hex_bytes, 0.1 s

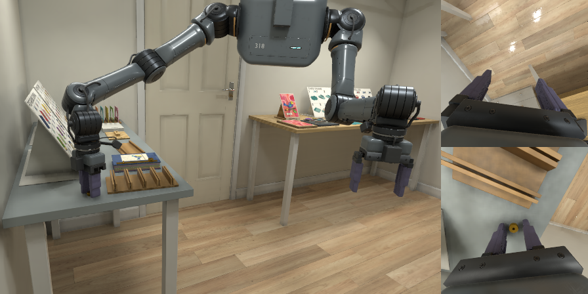R -368 382 804, 0 100 0, 83 0 -56, 36. L 394 259 650, 0 100 0, 99 0 -11, 94. Base. Camera 397, 2 27 96, 100 -6 0

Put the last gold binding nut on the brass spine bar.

8028008058008008009DB800800800800800800000800800800
